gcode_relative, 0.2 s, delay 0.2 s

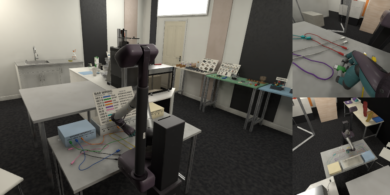R 496 -200 26, 10 -48 -87, -98 -21 0, 5, tips 19 31 107, 19 57 110, 6 45 63, -10 42 56, -22 42 51. Base. Camera -661 619 901, 73 -59 -34, -62 -79 4

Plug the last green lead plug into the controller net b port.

G91 G1 X17.9 Y26.0 Z5.3 A-4.1 B-1.1 C10.9 S0.0
